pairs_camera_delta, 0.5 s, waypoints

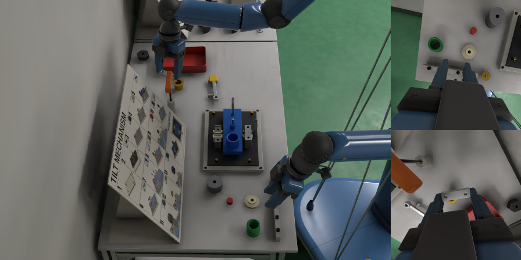R -87 -191 1813, -4 76 65, -85 -37 38, 60. L 198 177 1465, -39 61 69, 4 -74 67, 35. Base. Camera 1286, -4 -67 -74

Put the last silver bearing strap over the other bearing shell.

R: position x=+122 y=+66 z=-71 rotation rx=+1.2 ry=+21.6 rz=+22.9 grip=-9 | L: position x=+1 y=+0 z=-1
